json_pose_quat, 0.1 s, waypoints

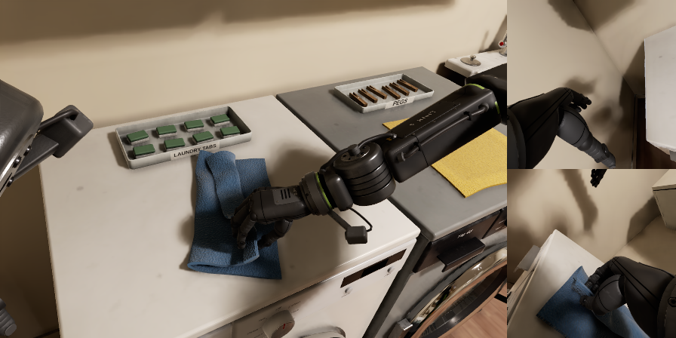R 414 -304 38, 32 12 -94, 88 34 35, 13, tips 14 26 104, 18 52 106, 3 52 105, -11 52 103, -25 56 93. L 568 -20 232, 0 0 -100, -100 0 0, 81, tips 13 10 103, 18 -89 104, 3 -90 105, -11 -90 102, -24 -88 86. Camera 332 55 485, 19 -75 -63, -95 -30 7
{"right": {"position": [0.414, -0.304, 0.038], "rotation": [0.100, 0.557, 0.811, 0.144], "gripper": 0.013, "thumb": [0.014, 0.026, 0.104], "index": [0.018, 0.052, 0.106], "middle": [0.003, 0.052, 0.105], "ring": [-0.011, 0.052, 0.103], "little": [-0.025, 0.056, 0.093]}, "left": {"position": [0.568, -0.020, 0.232], "rotation": [0.000, -0.708, 0.707, 0.001], "gripper": 0.081, "thumb": [0.013, 0.010, 0.103], "index": [0.018, -0.089, 0.104], "middle": [0.003, -0.090, 0.105], "ring": [-0.011, -0.090, 0.102], "little": [-0.024, -0.088, 0.086]}}

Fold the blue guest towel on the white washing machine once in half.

{"right": {"position": [0.376, -0.316, 0.038], "rotation": [0.022, 0.566, 0.823, 0.030], "gripper": 0.033, "thumb": [0.013, 0.017, 0.104], "index": [0.018, 0.063, 0.105], "middle": [0.003, 0.062, 0.105], "ring": [-0.010, 0.062, 0.102], "little": [-0.024, 0.063, 0.092]}}
